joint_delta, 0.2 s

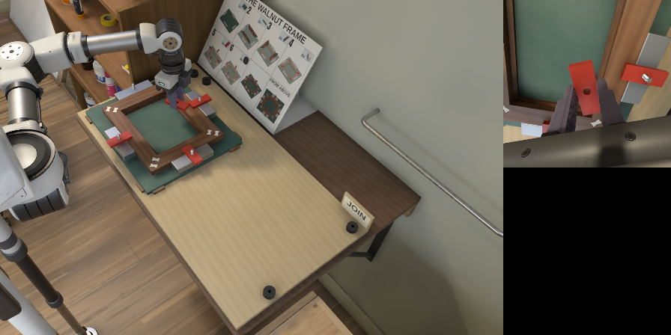R joints -81 95 85 104 84 94 38, 674 231 115, 0 -1 -100, 89 46 -1, 25. Torso joints 687. Base. Camera 260 -658 1028, 39 49 -78, 82 -58 5

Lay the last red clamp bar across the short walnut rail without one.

R445496499468510506672491 B500500500
